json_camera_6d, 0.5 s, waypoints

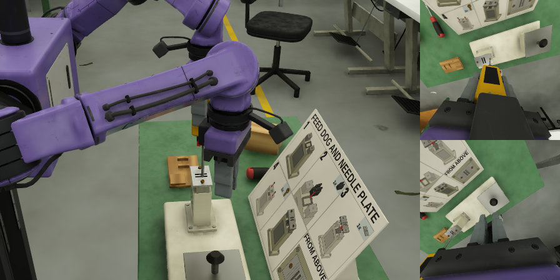R 27 77 825, -3 85 52, -35 48 -81, 15. L -11 -52 993, -2 86 52, -34 48 -81, 46. Base. Camera 812, 2 -86 -52
{"right": {"position": [0.027, 0.077, 0.825], "rotation": [0.938, 0.201, -0.283, -0.346, 0.481, -0.806], "gripper": 0.015}, "left": {"position": [-0.011, -0.052, 0.993], "rotation": [0.941, 0.194, -0.278, -0.338, 0.480, -0.810], "gripper": 0.046}, "base": [0.000, 0.000, 0.000]}

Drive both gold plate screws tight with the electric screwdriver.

{"right": {"position": [0.026, 0.076, 0.826], "rotation": [0.938, 0.201, -0.284, -0.346, 0.480, -0.806], "gripper": 0.015}, "left": {"position": [-0.012, -0.048, 0.995], "rotation": [0.941, 0.194, -0.278, -0.338, 0.480, -0.810], "gripper": 0.037}, "base": [0.000, 0.000, 0.000]}
